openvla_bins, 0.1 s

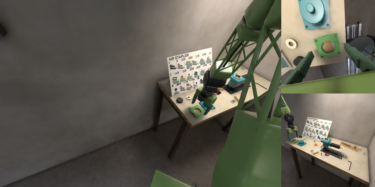R 392 94 812, 2 71 71, 45 63 -64, 98. Base. Head 23 45. Camera 692, 0 -71 -71

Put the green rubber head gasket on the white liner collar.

128 129 130 128 128 128 239 128 128 128 128 128
